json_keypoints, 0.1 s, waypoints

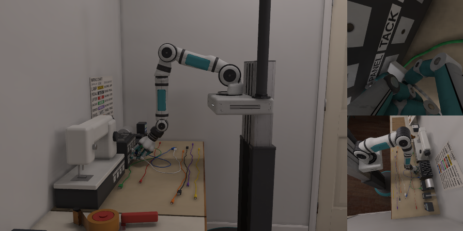R 580 -72 38, 61 -3 -79, -64 58 -51, 23, tips 0 24 114, 10 -1 131, -17 -17 85, -4 9 131, -28 -10 148. Base. Camera 384 1657 561, -1 -99 -15, -100 1 0
{"arm": {"points": [507.3, -68.6, 133.0, 594.0, -84.3, 48.7, 566.8, -59.7, 27.0], "thumb": [0.0, 24.3, 113.5], "index": [10.3, -0.7, 130.9], "middle": [-16.7, -16.8, 84.8], "ring": [-4.2, 9.2, 131.2], "little": [-28.3, -10.4, 147.6]}, "base": [0.0, 0.0, 0.000]}

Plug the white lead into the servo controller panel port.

{"arm": {"points": [505.1, -74.1, 123.0, 601.9, -80.6, 51.1, 586.8, -65.9, 34.5], "thumb": [0.0, 27.4, 107.5], "index": [1.7, 0.4, 124.7], "middle": [-13.0, -17.2, 92.3], "ring": [-0.7, 0.9, 125.1], "little": [-25.9, -7.0, 145.3]}, "base": [0.1, 0.0, 0.000]}
